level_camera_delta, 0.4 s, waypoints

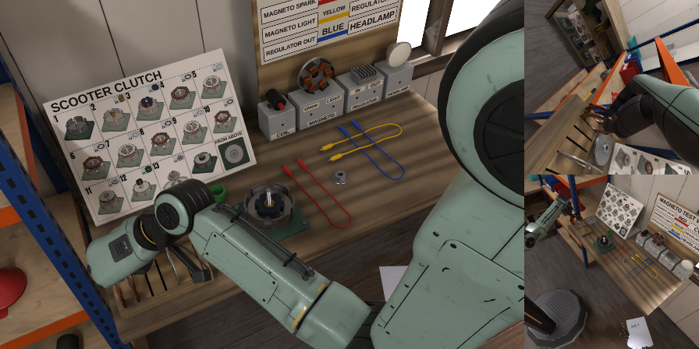R -294 730 465, -20 89 42, -90 0 -43, 1, tips 20 41 149, 22 70 151, 8 52 89, -13 48 80. Camera 856, -4 72 69, 100 6 0

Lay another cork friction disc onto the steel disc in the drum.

R497506501501500499500t500500500m500500500r500500500
